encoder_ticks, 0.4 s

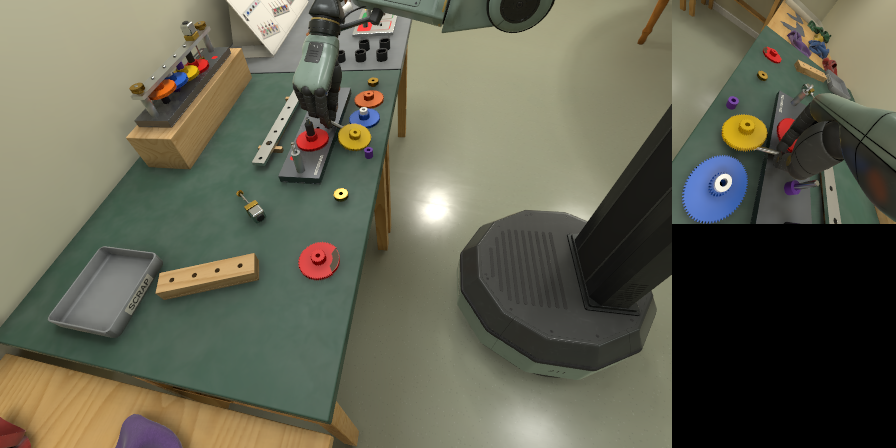R joints 9 29 73 37 -95 -78, 664 37 861, 1 0 -100, 27 96 0, 0, tips 19 46 148, 22 67 150, 8 54 77, -14 51 68. Torso joints 680. Base. Camera 450 665 1310, 24 -58 -78, -97 -20 -15
2145,2380,2875,2465,970,1162,0,19,46,148,22,67,150,8,54,77,-14,51,68,680,0,0,2048

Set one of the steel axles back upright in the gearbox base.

2141,2335,2965,2455,995,1146,0,21,56,144,24,57,146,8,55,76,-14,51,68,680,0,0,2048
